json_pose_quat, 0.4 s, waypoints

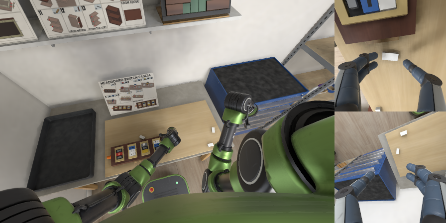R 338 -463 379, 16 -19 -97, 25 96 -14, 70, tips 0 -44 145, 12 43 147, -12 43 146. L 410 -127 53, 0 0 -100, 97 -23 0, 55, tips 0 37 146, 12 -35 147, -12 -36 147. Base. Head -14 59. Camera 98 -18 1010, 50 -12 -86, -24 -97 0
{"right": {"position": [0.338, -0.463, 0.379], "rotation": [0.090, 0.121, 0.985, -0.084], "gripper": 0.070, "thumb": [0.000, -0.044, 0.145], "index": [0.012, 0.043, 0.147], "middle": [-0.012, 0.043, 0.146]}, "left": {"position": [0.410, -0.127, 0.053], "rotation": [0.001, -0.786, -0.618, 0.002], "gripper": 0.055, "thumb": [0.000, 0.037, 0.146], "index": [0.012, -0.035, 0.147], "middle": [-0.012, -0.036, 0.147]}, "base": [0.000, 0.000, 0.000], "head": [-0.243, 1.029]}

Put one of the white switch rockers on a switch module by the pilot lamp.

{"right": {"thumb": [0.000, -0.045, 0.145], "middle": [-0.012, 0.043, 0.147]}, "left": {"position": [0.410, -0.128, 0.028], "rotation": [-0.001, -0.788, -0.615, 0.000]}, "head": [-0.240, 1.029]}
